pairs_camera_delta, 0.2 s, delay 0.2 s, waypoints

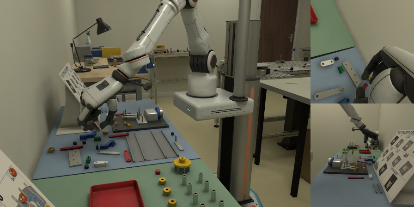R -212 92 963, -20 87 45, -79 13 -60, 10, tips 25 45 155, 25 89 156, 9 62 105, -14 57 94, -30 55 84. Base. Camera 1264, -2 -96 -28

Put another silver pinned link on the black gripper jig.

position x=+0 y=+0 z=-3 rotation rx=-4.0 ry=-7.4 rz=-6.4 grip=+1 thumb thumb_x=-1 thumb_y=-2 thumb_z=+0 index index_x=+0 index_y=+0 index_z=+0 middle middle_x=+0 middle_y=+0 middle_z=+0 ring ring_x=+0 ring_y=+0 ring_z=-1 little little_x=+0 little_y=+0 little_z=-1 | base forward=+0 left=+0 turn_left=+0.0
